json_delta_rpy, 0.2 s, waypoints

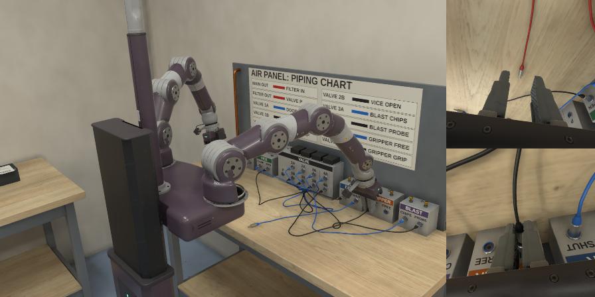R 637 -303 47, 33 1 -94, 1 100 1, 12. L 447 325 140, 3 -25 -97, 99 13 -1, 32. Base. Camera -622 -1046 802, 59 74 -34, 77 -64 -6

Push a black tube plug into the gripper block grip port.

{"right": {"position": {"x": 13.9, "y": 0.0, "z": 1.4}, "rotation": {"roll": -0.2, "pitch": -1.4, "yaw": 0.1}, "grip": 0.00}, "left": {"position": {"x": 1.3, "y": -0.1, "z": -0.6}, "rotation": {"roll": 0.0, "pitch": 0.1, "yaw": 0.0}}, "base": {"forward": 0.1, "left": 0.0, "turn_left": 0.0}}
